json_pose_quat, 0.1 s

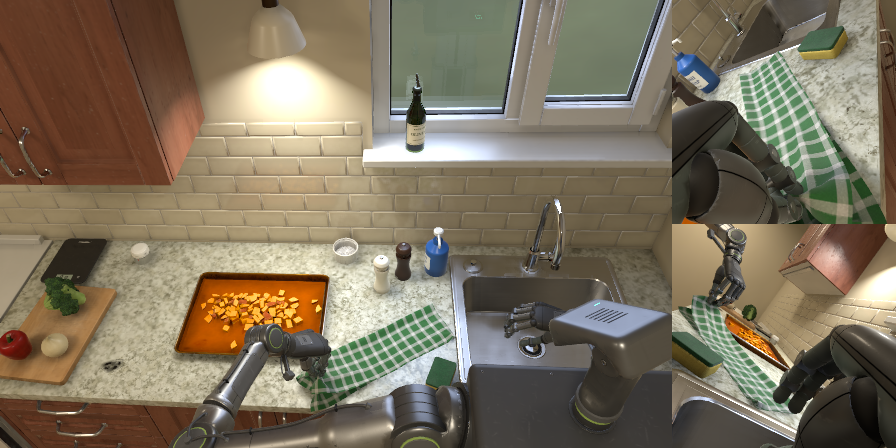R 545 -39 988, 11 60 -79, 15 78 61, 40, tips 18 26 148, 25 84 149, 5 84 149, -15 85 145, -33 88 130. L 406 517 996, 0 -1 -100, -58 82 -1, 0, tips 17 -47 149, 26 -63 150, 5 -61 149, -15 -58 145, -33 -60 130. Camera -384 311 2292, 73 11 -68, 9 -99 -7
{"right": {"position": [0.545, -0.039, 0.988], "rotation": [0.029, 0.087, 0.942, 0.324], "gripper": 0.040, "thumb": [0.018, 0.026, 0.148], "index": [0.025, 0.084, 0.149], "middle": [0.005, 0.084, 0.149], "ring": [-0.015, 0.085, 0.145], "little": [-0.033, 0.088, 0.130]}, "left": {"position": [0.406, 0.517, 0.996], "rotation": [0.001, 0.303, -0.953, 0.003], "gripper": 0.000, "thumb": [0.017, -0.047, 0.149], "index": [0.026, -0.063, 0.150], "middle": [0.005, -0.061, 0.149], "ring": [-0.015, -0.058, 0.145], "little": [-0.033, -0.060, 0.130]}}

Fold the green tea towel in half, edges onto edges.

{"right": {"thumb": [0.018, 0.027, 0.148], "middle": [0.005, 0.084, 0.150], "little": [-0.032, 0.088, 0.130]}, "left": {"position": [0.398, 0.520, 0.965], "rotation": [-0.002, 0.306, -0.952, 0.006], "thumb": [0.019, -0.060, 0.145], "index": [0.025, -0.054, 0.147], "middle": [0.004, -0.058, 0.148], "little": [-0.033, -0.061, 0.130]}}
